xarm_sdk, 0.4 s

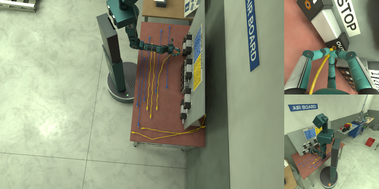R 519 -193 84, 78 -43 -46, -22 -87 44, 3, tips 0 -15 151, 2 1 146, -11 6 150. Base. Camera -346 -1001 2122, 15 26 -95, 90 -43 3
arm.set_servo_cartesian([518.5, -193.1, 83.6, 136.0, -50.4, 22.6])
arm.set_gripper_position(20)
arm.move_thumb(0.0, -14.5, 151.5)
arm.move_index(2.4, 1.4, 146.1)
arm.move_middle(-11.0, 6.4, 150.1)
base.move(0.0, 0.0, 0.0)

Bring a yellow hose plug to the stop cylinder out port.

arm.set_servo_cartesian([520.1, -195.2, 85.4, 135.8, -50.5, 22.6])
arm.set_gripper_position(0)
arm.move_thumb(-1.0, -1.0, 144.4)
arm.move_index(-3.0, -1.5, 142.2)
arm.move_middle(3.0, -6.7, 140.0)
